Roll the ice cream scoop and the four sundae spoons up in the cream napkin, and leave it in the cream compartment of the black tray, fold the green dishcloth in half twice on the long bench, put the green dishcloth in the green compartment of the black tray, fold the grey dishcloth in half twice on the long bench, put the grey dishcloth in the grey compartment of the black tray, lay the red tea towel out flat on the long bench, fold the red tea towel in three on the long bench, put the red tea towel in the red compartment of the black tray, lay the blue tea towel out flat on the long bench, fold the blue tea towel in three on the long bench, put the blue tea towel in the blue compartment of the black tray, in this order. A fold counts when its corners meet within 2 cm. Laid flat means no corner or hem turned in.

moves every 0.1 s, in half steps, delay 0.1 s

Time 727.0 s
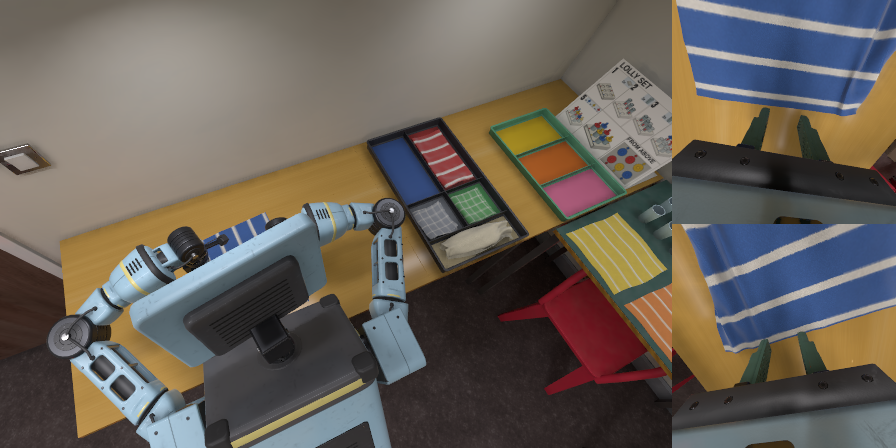C562 R470766354500600499459501591038e545721372 L412762342500600499541499409040e360715286

R467488562 L484512535
R470490561502500501497 L484512535
R469492559 L484514537
R468498556 L486518535
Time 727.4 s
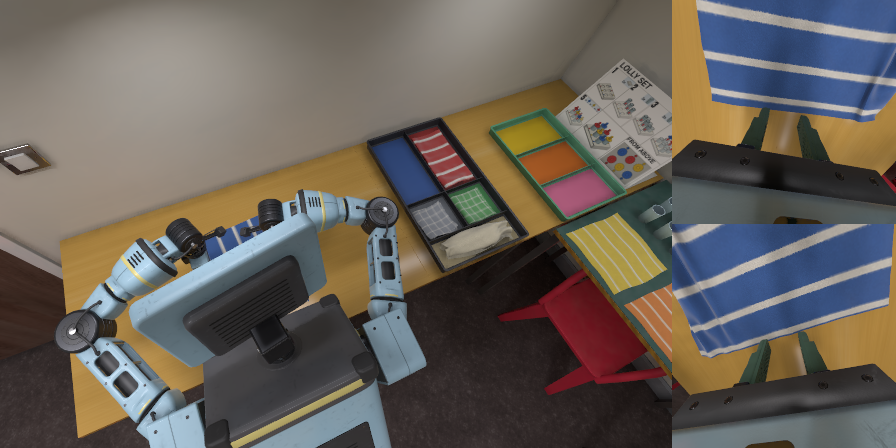C562 R463763368499600500459500591040e540719372 L408764350500600499541499409040e361717289

R468508554 L486520531
R470520555 L487520527
R469528552 L489522528
R470532549 L490526526
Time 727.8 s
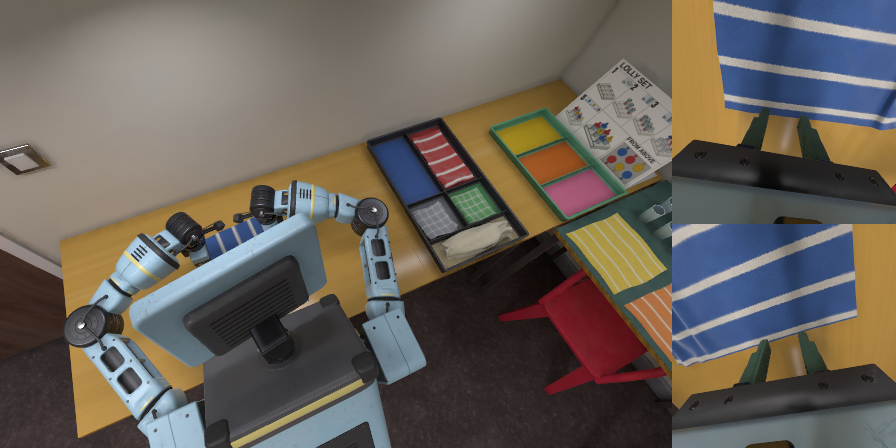C562 R456766380500600500459500591040e533720372 L405769357500600499541499409040e364719292

R473538543 L491534522
R479544537 L493538519
R489542524 L496538511
R497534507 L500534504
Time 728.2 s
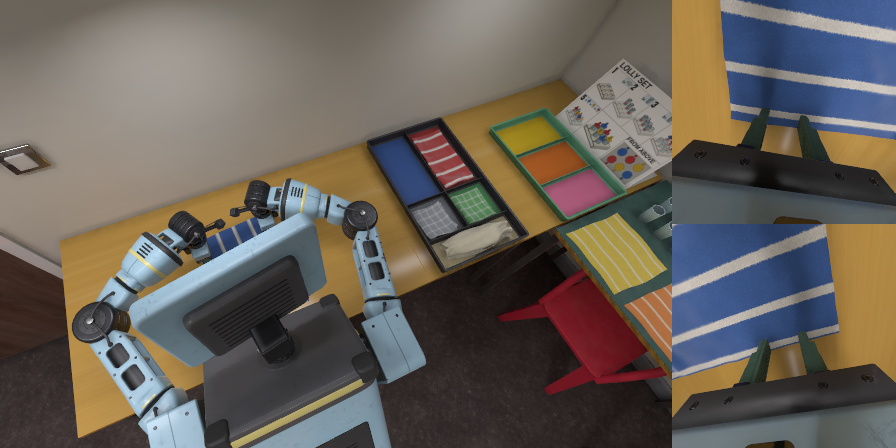C562 R451775388500600500459500591040e526724371 L404776361500600499541500409040e366723295

R502518501 L502520501
R501506498
hold
hold
